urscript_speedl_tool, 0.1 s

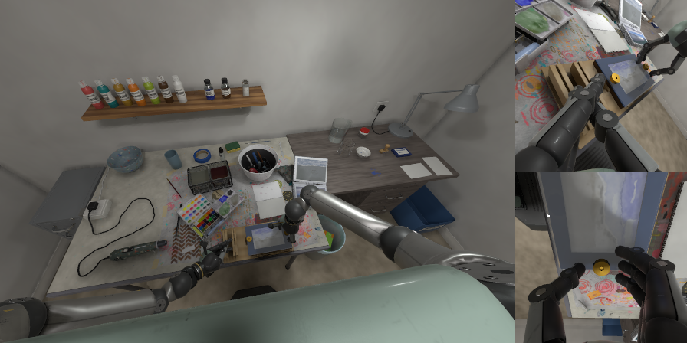R 138 841 302, -1 100 0, -26 0 97, 47, tips 0 -32 145, 23 28 147, 0 32 146, -23 28 147. L -122 818 229, 60 46 65, 79 -43 -43, 0, tips 0 -23 142, 23 -3 154, 0 -34 158, -23 -8 153. Base. Head -9 52. Camera 888, 0 78 62, 100 0 0

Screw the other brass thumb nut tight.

speedl(in_tool([0.003, 0.005, 0.001, 0.02, 0.01, -1.91]), a=5) # right
rq_move(170) # right
set_thumb([0.000, 0.000, 0.000]) # right
set_index([0.000, -0.017, -0.002]) # right
set_middle([0.000, 0.028, -0.001]) # right
set_ring([0.000, -0.017, 0.000]) # right
speedl(in_tool([0.000, 0.000, 0.000, 0.00, 0.00, 0.00]), a=5) # left
rq_move(255) # left
set_thumb([0.000, 0.000, 0.000]) # left
set_index([0.000, 0.000, 0.000]) # left
set_middle([0.000, 0.000, 0.000]) # left
set_ring([0.000, 0.000, 0.000]) # left
set_base([0.000, 0.000, 0.00])
set_head([0.00, 0.00])
